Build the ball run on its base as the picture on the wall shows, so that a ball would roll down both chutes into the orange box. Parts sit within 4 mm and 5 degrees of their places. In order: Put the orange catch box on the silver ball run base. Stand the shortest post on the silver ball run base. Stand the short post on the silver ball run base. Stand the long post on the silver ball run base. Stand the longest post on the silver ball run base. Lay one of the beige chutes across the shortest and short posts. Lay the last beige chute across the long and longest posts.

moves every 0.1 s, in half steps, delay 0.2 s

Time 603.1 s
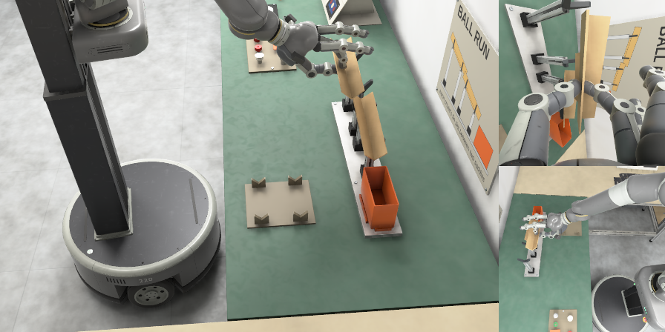C544 R549703549578561514562422490000t500488675i530594676m500508678r470594676e431592570

R528536547506500499500
R513532524506498499500
R502520508
hold
hold
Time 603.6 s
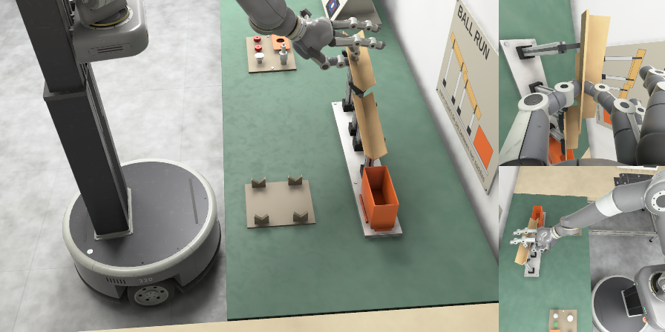C544 R559711565578560517563423486000t500488675i530594676m500508678r470594676e439597570

hold
R500510498500502498500
R500520500
R500524502
R500520500
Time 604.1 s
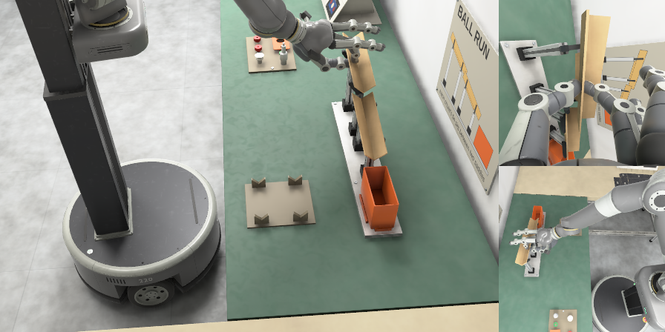C544 R558712565578560517562423485000t500488675i530594676m500508678r470594676e440598570

R500516498
R500512500
R500506500
hold
hold
